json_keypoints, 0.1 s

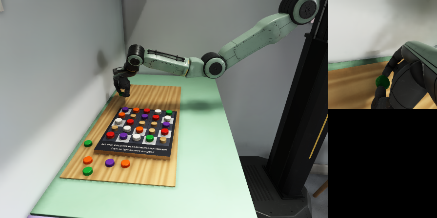R 838 -50 42, 0 0 -100, 56 -83 0, 13, tips 22 33 128, 23 78 130, 8 52 81, -13 50 71. Base. Camera 673 979 527, -4 -87 -48, -100 4 1
{"arm": {"points": [837.8, -49.9, 162.1, 829.0, -36.5, 42.1, 847.5, -63.4, 42.2], "thumb": [22.3, 33.3, 128.4], "index": [23.3, 77.6, 130.2], "middle": [8.1, 52.4, 80.8], "ring": [-13.2, 49.8, 71.4]}, "base": [0.0, 0.0, 0.000]}

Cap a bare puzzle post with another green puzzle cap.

{"arm": {"points": [821.2, -3.1, 173.0, 812.5, 9.2, 53.0, 829.5, -15.7, 53.0], "thumb": [22.2, 34.5, 127.6], "index": [23.3, 73.8, 128.9], "middle": [8.1, 52.5, 80.7], "ring": [-13.2, 49.9, 71.3]}}
